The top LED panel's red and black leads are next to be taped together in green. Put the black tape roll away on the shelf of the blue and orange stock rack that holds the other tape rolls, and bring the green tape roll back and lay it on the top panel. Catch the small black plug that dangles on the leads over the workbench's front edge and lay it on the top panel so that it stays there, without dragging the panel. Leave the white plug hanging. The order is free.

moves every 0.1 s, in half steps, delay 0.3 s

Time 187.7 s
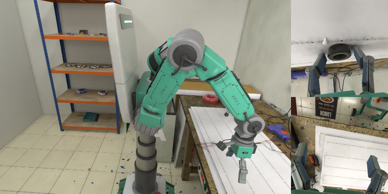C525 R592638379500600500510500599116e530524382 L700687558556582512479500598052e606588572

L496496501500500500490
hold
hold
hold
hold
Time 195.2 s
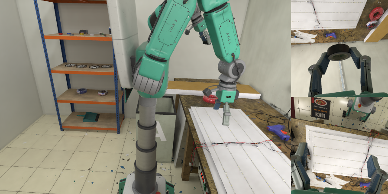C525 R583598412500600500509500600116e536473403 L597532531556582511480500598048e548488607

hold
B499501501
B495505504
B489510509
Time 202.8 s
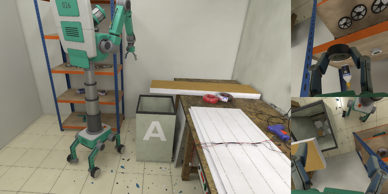C525 R465599707498600500414498552116e450473661 L365532770512582556403498524048e271488760

hold
hold
hold
hold
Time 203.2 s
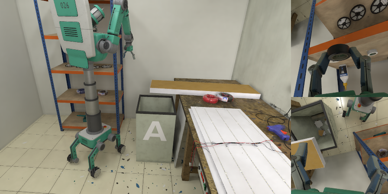C525 R459597709501600500414501551116e447473663 L357533773515582555403501524048e267490762

hold
hold
R494496501 L480500512e489520518 B500500500
L464500524e479538537
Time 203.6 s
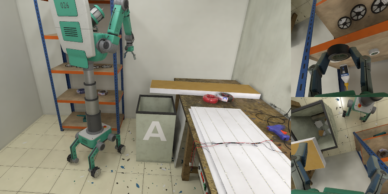C525 R462598708500600500414500552116e450473662 L361532772514582556403500524048e271488761

L445500540500498500500e461564551
L431500553500496500500e443572542
L418502561500494500500e429576524
L413500564e427574511
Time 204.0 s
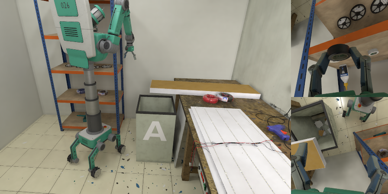C525 R462598708500600500414500552116e450473662 L358532774514582556403500525048e268492764

R499498496 L411500563502496502500e429578504
L413500562502496502500
L415502564500494502500
L417500564
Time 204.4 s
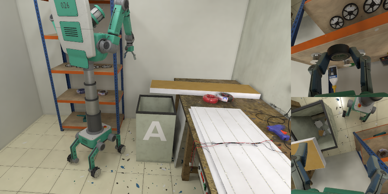C525 R461598708500600500414500552116e450473662 L342533786513582555403501522048e254508770

L417500564502496502500
L418500561502496500500e465574497
L424502560500494500500e471570500
L436508556
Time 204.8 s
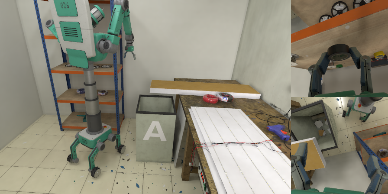C525 R461598708500600500414500552116e450474661 L323534800512582555402501520048e241525769

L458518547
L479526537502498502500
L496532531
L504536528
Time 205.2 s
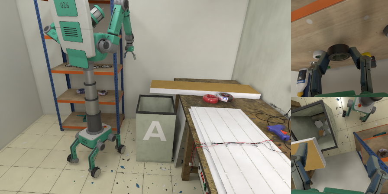C525 R461598708500600500414500552116e450473662 L307536813511583555401501517048e234539768

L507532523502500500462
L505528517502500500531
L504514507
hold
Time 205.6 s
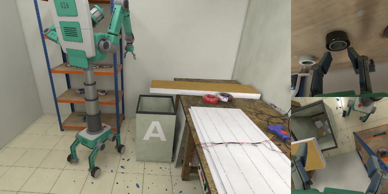C525 R462598708500600500414500552116e450473661 L305543821510582556401500516038e233544767

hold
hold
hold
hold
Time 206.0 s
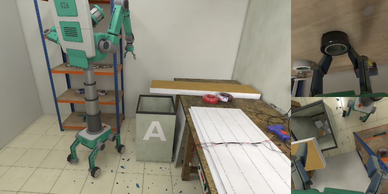C525 R462598708500600500414500552116e450473661 L305548824510582557401500516048e232546767

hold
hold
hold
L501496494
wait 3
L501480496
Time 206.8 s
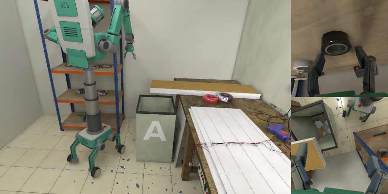C525 R462598708500600500414500552116e450473662 L305548824510582557401501516069e232546767

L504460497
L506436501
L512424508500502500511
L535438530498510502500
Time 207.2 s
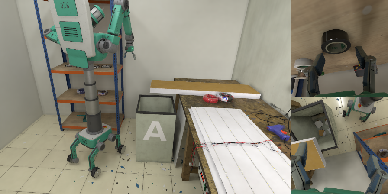C525 R461598708500600500414500552116e450473662 L305545824510582557401501516069e232545768

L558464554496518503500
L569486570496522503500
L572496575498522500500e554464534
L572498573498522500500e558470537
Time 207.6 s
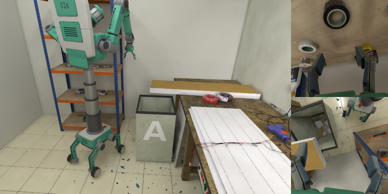C525 R461598708500600500414500552116e450473662 L310533829512583555402500521069e237535770

L571498571498524500500
L571496571500524502500
L571498571500522502500
L574496573498522500500
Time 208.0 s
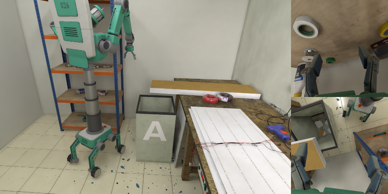C525 R462598708500600500414500552116e450474661 L324532845519585550407500536080e249526777

L571496571498522500500e591486539
L569498568500522500500e593494536
L561500559500518500500e590498531
L546498544500514500500e576498523
